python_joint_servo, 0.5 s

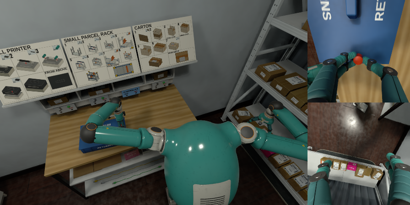R joints -42 64 66 130 -91 93 158, 199 -520 71, 0 0 -100, 87 50 0, 126, tips 0 -75 146, 12 74 147, -12 74 147. L joints 85 122 -72 124 -75 71 28, 344 452 94, -2 0 -100, 100 9 -2, 13, tips 0 16 145, 12 -13 146, -12 -13 146. Torso joints 388. Base. Camera -365 265 1084, 67 -5 -74, -11 -99 -3
right.servo_j([-0.735, 1.116, 1.149, 2.267, -1.588, 1.620, 2.753])
right.gripper.move(0.126)
right.move_thumb(0.000, -0.075, 0.146)
right.move_index(0.012, 0.074, 0.147)
right.move_middle(-0.012, 0.074, 0.147)
left.servo_j([1.480, 2.137, -1.251, 2.170, -1.305, 1.242, 0.494])
left.gripper.move(0.013)
left.move_thumb(0.000, 0.016, 0.145)
left.move_index(0.012, -0.013, 0.146)
left.move_middle(-0.012, -0.013, 0.146)
torso.move(0.388)
base.move(0.000, 0.000, 0.000)

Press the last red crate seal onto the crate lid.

left.servo_j([1.473, 2.133, -1.257, 2.170, -1.312, 1.229, 0.497])
left.gripper.move(0.000)
left.move_thumb(0.000, -0.001, 0.136)
left.move_index(0.012, 0.000, 0.141)
left.move_middle(-0.012, 0.000, 0.140)
